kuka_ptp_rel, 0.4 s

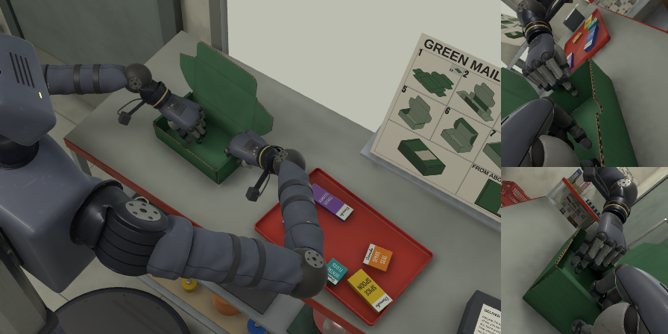R joints 48 49 -71 92 119 -40 -83, 506 -115 40, 19 34 -92, 1 94 35, 0, tips 15 39 123, 20 58 125, 7 45 63, -10 43 56, -22 42 51. L joints 42 34 -63 95 77 -45 -47, 500 17 29, 19 -19 -96, -7 98 -21, 6, tips 21 -30 126, 16 -59 125, 6 -44 74, -10 -40 66, -21 -39 59. Torso joints 734. Base. Camera -230 -676 1370, 46 32 -83, 58 -81 1

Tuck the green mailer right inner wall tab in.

R: PTP_REL {A1 0.69, A2 -0.99, A3 0.65, A4 -1.66, A5 0.92, A6 -3.83, A7 -2.12}
R: SET_index({index_x -0.3, index_y 0.9, index_z 1.1})
L: PTP_REL {A1 4.48, A2 6.25, A3 4.77, A4 5.34, A5 6.13, A6 -6.36, A7 2.02}
L: GRIP(7.6)
L: SET_thumb({thumb_x -7.0, thumb_y 1.5, thumb_z 0.0})
L: SET_index({index_x -0.9, index_y -4.5, index_z -0.1})
